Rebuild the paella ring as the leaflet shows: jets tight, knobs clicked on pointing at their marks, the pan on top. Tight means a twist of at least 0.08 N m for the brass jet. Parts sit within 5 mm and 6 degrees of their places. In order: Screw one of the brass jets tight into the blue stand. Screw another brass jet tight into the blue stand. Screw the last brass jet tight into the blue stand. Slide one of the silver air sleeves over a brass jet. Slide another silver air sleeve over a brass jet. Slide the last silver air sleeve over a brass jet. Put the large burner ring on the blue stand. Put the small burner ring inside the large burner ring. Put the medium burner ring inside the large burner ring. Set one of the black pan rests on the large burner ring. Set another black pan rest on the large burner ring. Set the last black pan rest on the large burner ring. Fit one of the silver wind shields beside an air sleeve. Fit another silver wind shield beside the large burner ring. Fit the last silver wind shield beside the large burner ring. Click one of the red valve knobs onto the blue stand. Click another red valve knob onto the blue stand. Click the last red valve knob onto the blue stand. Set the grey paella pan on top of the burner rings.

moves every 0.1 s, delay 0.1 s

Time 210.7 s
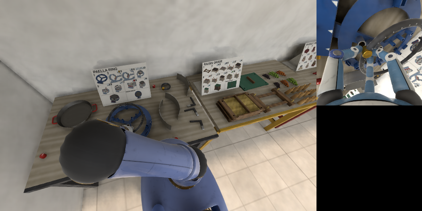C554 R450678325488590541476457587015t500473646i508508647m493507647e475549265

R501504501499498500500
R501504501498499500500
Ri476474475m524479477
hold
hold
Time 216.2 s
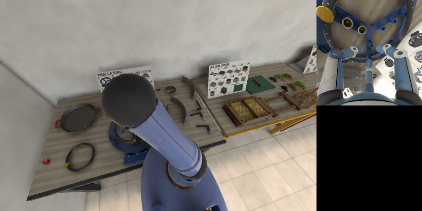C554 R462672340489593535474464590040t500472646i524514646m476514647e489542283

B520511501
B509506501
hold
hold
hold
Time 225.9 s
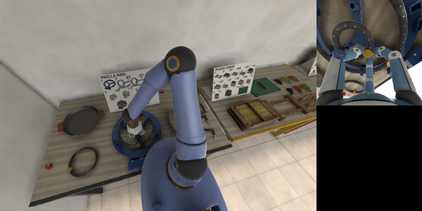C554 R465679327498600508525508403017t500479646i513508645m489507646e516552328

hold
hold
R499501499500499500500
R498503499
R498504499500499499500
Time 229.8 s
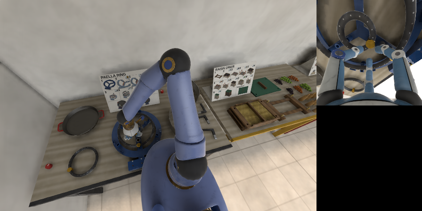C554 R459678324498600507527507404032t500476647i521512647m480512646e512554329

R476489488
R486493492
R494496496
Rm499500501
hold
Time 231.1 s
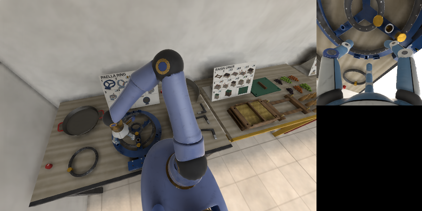C554 R449672319498600506527507404133t500423646i564537648m437537648e507554327

hold
Rt500491493
Rt500495495
Rt500499498
R498500499500501500500t500503501i497499502m502498502
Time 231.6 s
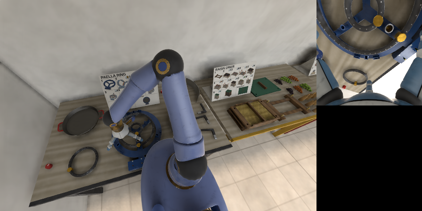C554 R449672319498600506527507404142t500391628i595555629m405555629e507554327

R489502495500506500500t500505503i495497503m505497503
R477505489499512499500t500504503i495497503
R461509482499520500500t500505505i496498503m504498503
R448511477498527500500t500502502i497499502m502499502
R441512474498530501500t500507504i490495506m509495506e449528491
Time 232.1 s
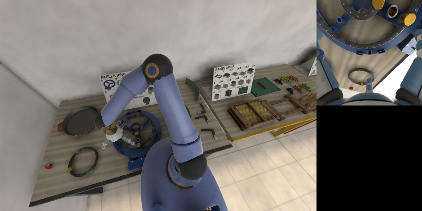C554 R439675314500600506508505400142t500396631i589551633m410552633e496558326

R440512473499531501500t500502501i498499501m501499501
R440512472499531502500t500505503i495497503m505497503
R441513471499531502500t500498499i505503497m497502497
R444513473499529502500
R448514475499527503500t500497498
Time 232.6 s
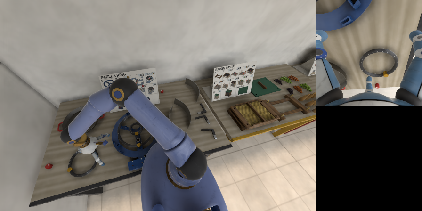C554 R406682298502600502451503413142t500402635i584548637m415549636e469574316

R458516480499522503500
R468517486500517502500
R479514492500511502500
R489509497500505502500
R496504500500502502500
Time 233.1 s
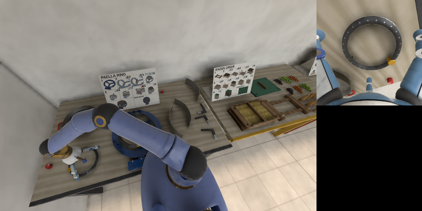C554 R386690288501600500422501437142t500399633i588551634m413551634e455590304

hold
hold
hold
R499504499
R499509498500499500500
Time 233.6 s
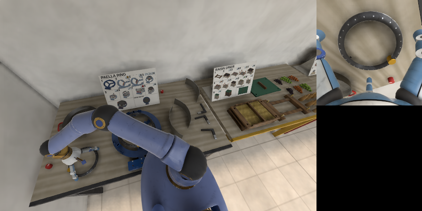C554 R384692288499600500421499439142t500399633i588551634m413551634e454591303

R499514499
R499516500
R499514500
R499509500e499508502
R500505500
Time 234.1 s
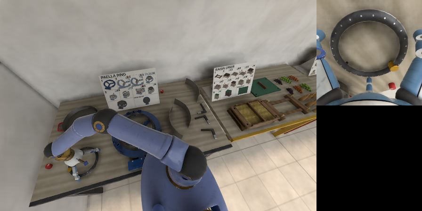C554 R384699287500600499421499438142t500399633i588551634m413551634e452596302

hold
hold
Rt500501502i499499501m503498503
Rt500503503i497498502m505497504
Rt500504504
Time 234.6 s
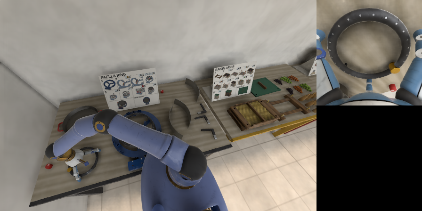C554 R384700287499600500421499438142t500399634i588551634m414550635e452597303

Rt500506504i497498502m505497504
Rt500505504i495497504m504498503
Rt500505504m501499501
Rt500501500i496498503m499500499
Rt500501500i499500500m501499500
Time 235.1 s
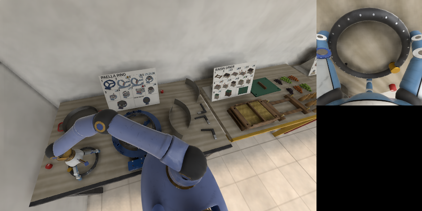C554 R384700287500600500421499438142t500405639i582548639m417548638e452597303

Rt500506503i494496504m508495505
Rt500511505i488492506m515491508
Rt500514506i483490508m519489509
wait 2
R501494500
R503486502500499500500
R509474506500495500500
R518464511500491500500
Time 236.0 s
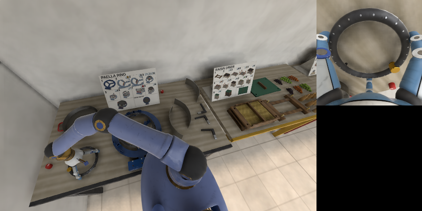C554 R384697288499600500422499438142t500408640i580547639m420547639e453595304

R529463518500486499500
R537466524500482499500
R543468527499480499500
R547471529500479499500e543468529
R549477530500478499500e544474527
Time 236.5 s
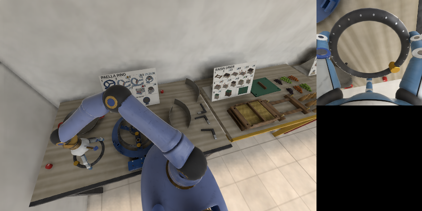C554 R403678300499600500446499416142t500408640i580547639m420547639e473571319

R550484531499478499500
R553492532500478499500
R555499533500479499500
R556503534500479498500
R556506536500478498500
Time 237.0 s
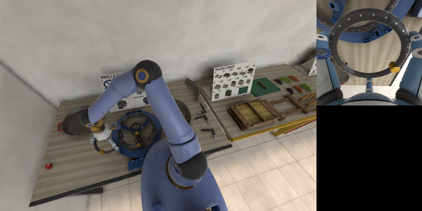C554 R429672316499600500480500402142t500408640i580547639m420547639e494562328

R553509534500479499500
R549512530500482499500e540503516
R540515524500485499500e531507514
R530515519500488499500
R519512512500493499500
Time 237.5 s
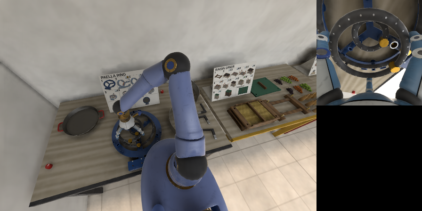C554 R456679334500600500518500402142t500408640i580547639m420547640e516561336

R511509507500497499500
R505505503500499500500
hold
hold
hold
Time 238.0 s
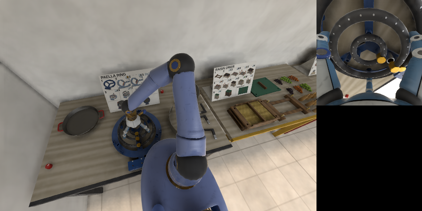C554 R462683337500600499525499403142t500408640i580547639m420547640e520563339

R499500501
R499502501500500499500
R499504501i485492507
R500505501
R501505500
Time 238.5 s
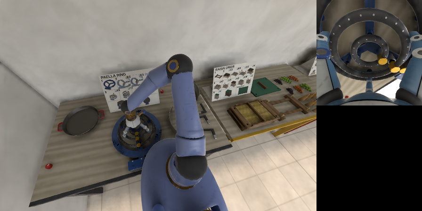C554 R462685338501600499525499403142t500408640i580547639m420547640e518565339

R501504500
R500504500
R500504500
hold
hold
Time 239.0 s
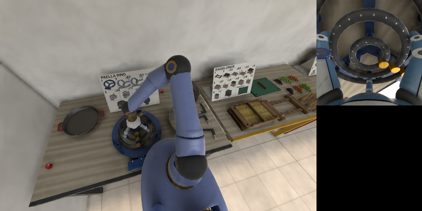C554 R462687338501600499525499403142t500408640i580547639m420547639e517566340

R500501500t500508504i491495505m511493506
Rt500502501i498499501m503498502
Rt500499500i501500500m499500500
Rt500499499i501501499m499501499
Rt500498498i501501498m499501498
Rt500498498i502501498m498501498
Rt500496497i503502497m497502497
Rm498501498
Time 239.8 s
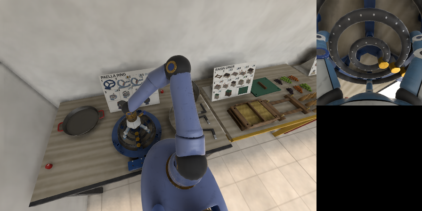C554 R462688338501600499525499403142t500405638i583548637m418548637e517566340

Rt500497498m498501499
Ri502500499m498500499
Rt500498499
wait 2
R501495500
R504490502
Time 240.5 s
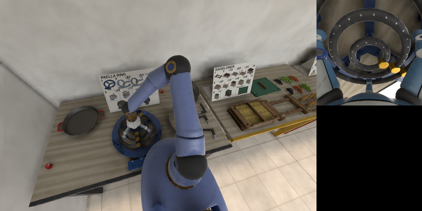C554 R462687338501600499525499403142t500400635i586549635m414549635e517566340

R513483504
R522479508
R528480510
R530485511
R524490509
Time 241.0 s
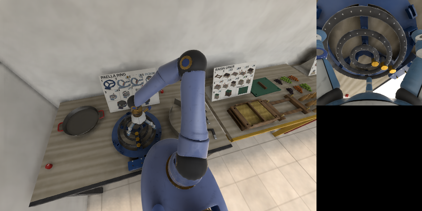C554 R472678342501600500525500403142t500400635i586549635m414549635e528559336

R515494506
R507497503
R503499501
hold
hold
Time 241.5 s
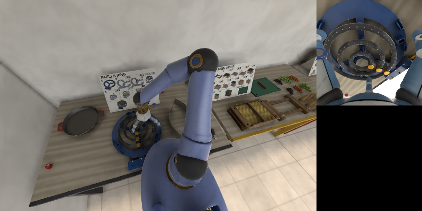C554 R478675344501600499525499403142t500400635i586549635m414549635e535556333

hold
Rt500503502i498499502m502499502
Rt500508506i493496506m507496506
Rt500514510i488493510m512493510
Rt500515510i487493510m513493510
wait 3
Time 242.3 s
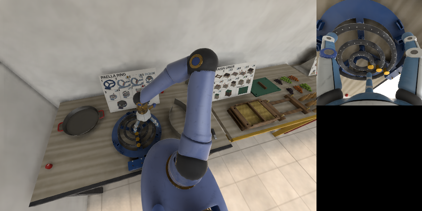C554 R478675344501600499525499403142t500416646i574542645m426542645e535556333

hold
R504499502500507500500t500503499i497498500m503498500
R510499504500515501500t500508499i492495500m508495500
R519498505500526501500t500511500i490494500m510494500e511493491
R525497507500536501500t500510500i490495500m509495500
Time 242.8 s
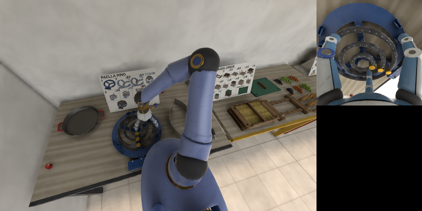C554 R480675345500600499514499401140t500422647i568539647m432539647e536555332

R527497509500540501500t500508500i490495500m509495500
R527496509500541500500t500506500i491495500m509495500
R526496509500540500500t500505500i491494500m509495500
R527496509500540500500t500506500i491494500m509495500
R527496509500541500500t500507500i490494500m509495500
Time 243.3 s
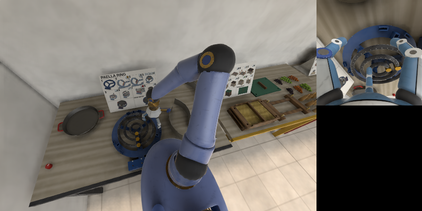C554 R495673349498600500443499418108t500435647i553530647m447531647e540548323

R527496508500540500500t500508500i490495500m509494500
R527496508501540500500t500508499i490495498m509494499
R527495509501541500500t500508500i490494494m510494496
R526495509500540500500t500508500i490494490m511494491
R526496509500540500500t500508500i489493488m511494488
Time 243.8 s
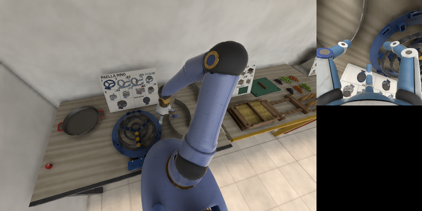C554 R510671353498600502401499484078t500447646i537522645m461522646e541543315

R527496509501541499500t500511495i490494492m510494490
R527497508501541499500t500512491i491495496m509495494
R527497508500540499500t500512488i493496498m508496497
R527498508500540499500t500512491i496498499m503498499
R527499509501540499500t500509495m503498500
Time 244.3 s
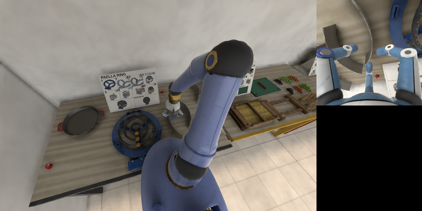C554 R526669358501600503424499565040t500466636i522512633m478513633e541541312

R526501509501540499500t500507498e502502503
R526502509500541499500t500505499e503504506
R526504508500541499500t500494502i498499499m502499499
R526506508500541499500t500498500i494496497m506497497
R526507508500541499500t500503499i500499500m500501500
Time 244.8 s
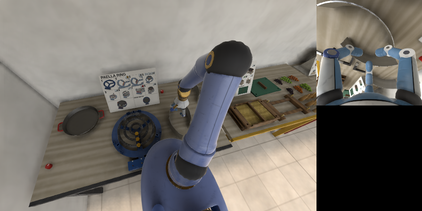C554 R538670363504600501485499599033t500474633i521512633m480512633e541542314

R526508508500540499500i501501501m499501501
R525509508500540498500
R526510508500541498500
R526509508500541499500m499500500
R526509508500541500500
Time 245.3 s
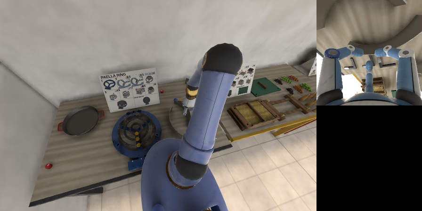C554 R552675368505600497560500580030t500476632i520512633m480512633e542547322

R526510508500540499500
R526510508499540499500e509514514
R526510508499540500500
R527510508500541500500
R526509509500541499500
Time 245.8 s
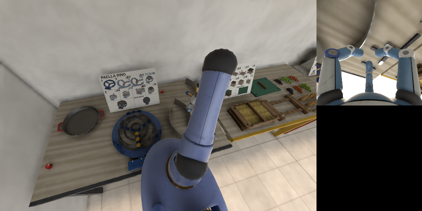C554 R567681373501600492599500514030t500477632i520512633m480512633e547555330

R526509509500541499500
R527510508500541500500
R527510507500540500500
R526510507500540500500
R523511506500537500500
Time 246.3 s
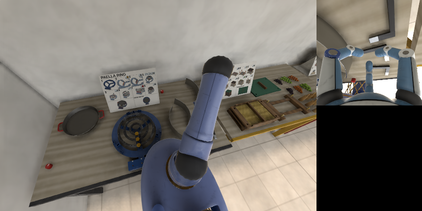C554 R582686378495600492579500439030t500477632i520512633m480512633e552565337

R521513506500534500500
R517515505500527500500
R513516504500520500500
R508513502500513500500
R503509501501506500500
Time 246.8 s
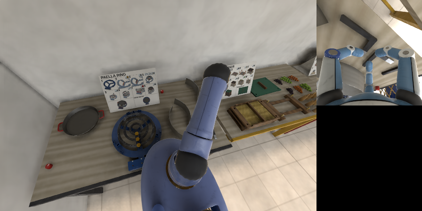C554 R593694381490599496532499405030t500477632i520512633m480512633e557575341

R501504500501502500500
hold
hold
R499503500
R499507500
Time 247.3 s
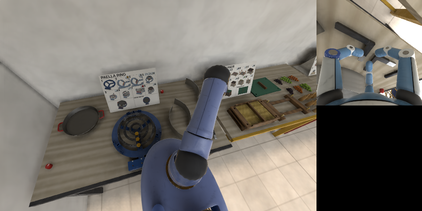C554 R594696381490599497526500404030t500477632i520512633m480512633e558577342

R499511501500500499500
R499514500e504508502
R499512500
R500509500
hold
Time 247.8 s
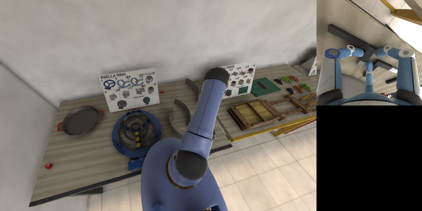C554 R594702381491600497526499404030t500477632i520512633m480512633e559580343

R499502500i501500501
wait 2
R499500500i502500502
R499499500t500503500i500499502m502499500
Rt500505500i497498501m504498500
Ri496497500m504498500
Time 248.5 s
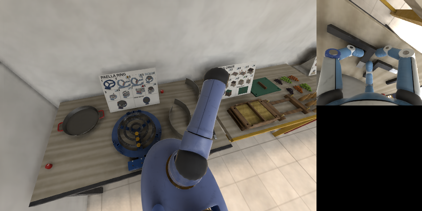C554 R594702381491600497526499404029t500478632i520512633m480511633e559580343

Rt500504500i496497500m504498500
Rt500498500i496497500m500499500
Ri496497500m499500500
Ri495497500
Ri498498500
Rt500504499i498498498m505497498
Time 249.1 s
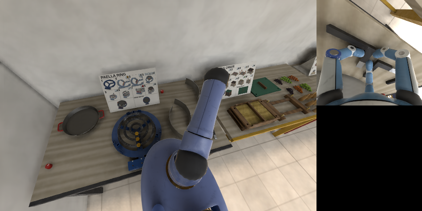C554 R594702381491600497526499404022t500478633i514508633m483510633e559581343

Rt500507497i495496495m508495495
Rt500509495i492494493m511494493
Rm507495495
R499497500t500509496i494493496m504495498
R498492500500499501500i496493497
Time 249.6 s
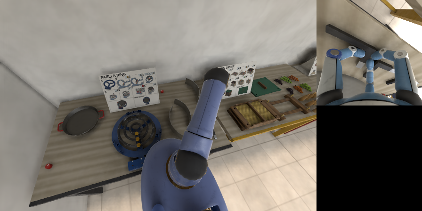C554 R594702381491600497526499404014t500480632i509508630m490508629e559581343

R491482501500493503500i497493497
R481474503500487506500t500508495i498492496m501494498
R469469505501479510500
R458467507503471514500
R450467509505466517500
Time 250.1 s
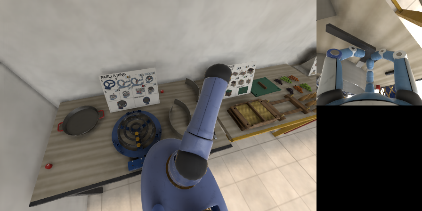C554 R585692382483598495545503411013t500480633i508508631m491508630e557574340

R446467511507465518500i499492497m500494498
R443467512509465520500
R443469510510466521500
R443469509513467521500
R443470509515468521500t500509494i500491497m499494498
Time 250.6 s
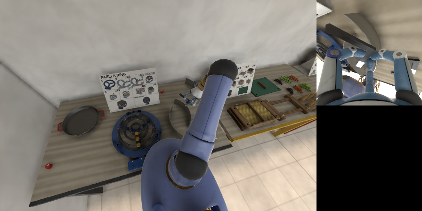C554 R554674388456589488584535458013t500480633i508508631m490508630e557567336

R444475506517469522500
R444480504519470523500
R442486501520472524500e511510502
R441491499521474524500i501491497m498493499
R441497496523476524500
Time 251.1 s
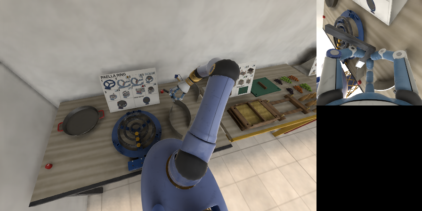C554 R518660390430569482563571530013t500480632i508508631m490508630e560569336

R440502492525477524500
R440507490527480524500t500508496i495495495m504495496
R439511488528482525500
R439512486528484525500
R438514485529485525500
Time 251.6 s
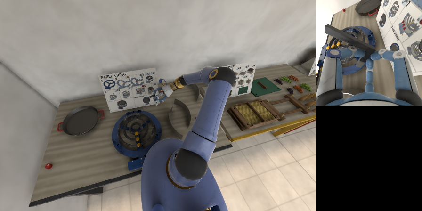C554 R488662385414547478515563577013t500480632i508508630m491508630e563580341

R442515486529488524500i498494497e507556514
R446516487527491522500
R456516489523494519500
R464516490518496515500
R476513494511499510500
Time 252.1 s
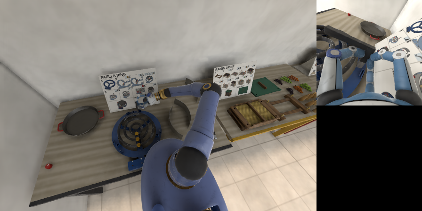C554 R458669377405521475477514596012t500480633i507508630m491508630e564608348

R486510496506500505500
R494505498503500502500
hold
hold
R500500500
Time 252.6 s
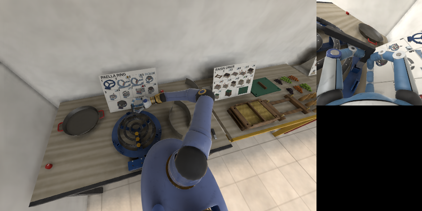C554 R450674375404514475475500597012t500480633i507508630m491508630e562618349

R500502500498503503500t500508495i499493498m502494497
R500504500496505505500
R500505500
R500506500499501501500
R500505500
